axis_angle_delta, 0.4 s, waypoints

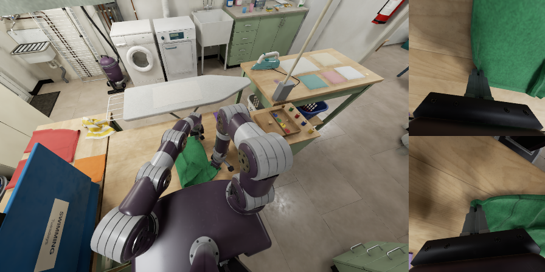R 291 -194 814, 0 0 -100, -58 81 0, 3. L 538 -125 815, 5 0 -100, 1 100 0, 3. Base. Camera 10 -22 1642, 53 -16 -83, -29 -96 0

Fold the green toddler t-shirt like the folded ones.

right position: -0.1 0.2 1.1; rotation: 0.04 0.04 -1.00 1.5; gripper: 0.3
left position: 0.0 0.2 0.4; rotation: -0.50 -0.87 0.00 1.0; gripper: 0.2
base: 0.0 0.0 0.0
